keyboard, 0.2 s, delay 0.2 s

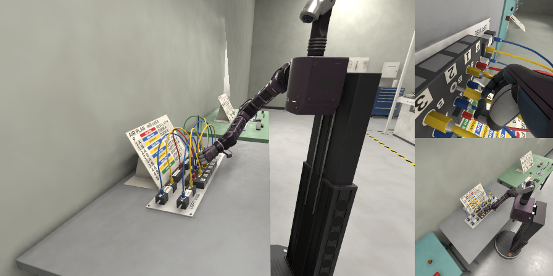R -37 454 964, -80 56 22, -26 0 -97, 0, tips 15 30 90, 16 44 92, 5 38 53, -9 37 46, -19 35 42. Base. Camera 541, 1 31 95, 100 -2 0

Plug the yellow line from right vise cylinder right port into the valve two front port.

> f2 thumb -1 -1 0 index -1 1 0
